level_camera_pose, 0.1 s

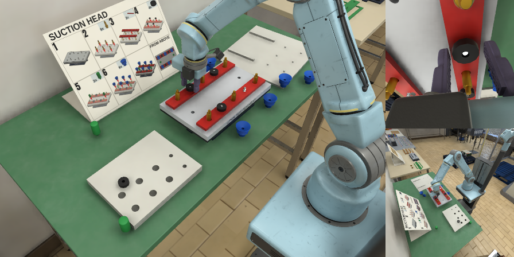R 7 660 787, 0 100 -1, -77 0 64, 39. Base. Camera 769, 0 73 68, 100 0 0
R502665447500600499423500564039 B500500500

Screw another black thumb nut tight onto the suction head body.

R503665449500600499402500521039
